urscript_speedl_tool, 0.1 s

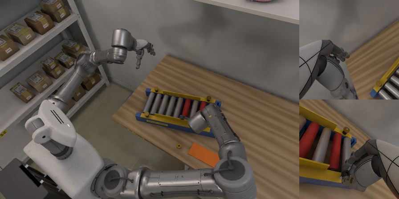R 165 1001 535, 0 100 0, 61 0 79, 11, tips 16 36 134, 27 63 136, 7 62 135, -11 47 60. L -113 755 808, 0 100 0, -60 0 -80, 104, tips 9 10 133, 25 -112 135, 7 -113 135, -11 -113 131. Base. Camera 1103, -10 80 59, 99 12 0

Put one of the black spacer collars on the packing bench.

speedl(in_tool([0.002, 0.001, -0.026, 0.00, 0.00, 0.00]), a=5) # right
rq_move(255) # right
set_thumb([0.000, 0.000, 0.000]) # right
set_index([0.000, 0.000, 0.000]) # right
set_middle([0.000, 0.000, 0.000]) # right
set_ring([0.000, 0.000, 0.000]) # right
speedl(in_tool([0.000, 0.000, 0.000, 0.00, 0.00, 0.00]), a=5) # left
rq_move(0) # left
set_thumb([0.000, 0.000, 0.000]) # left
set_index([0.000, 0.000, 0.000]) # left
set_middle([0.000, 0.000, 0.000]) # left
set_ring([0.000, 0.000, 0.000]) # left
set_base([0.000, 0.000, 0.00])
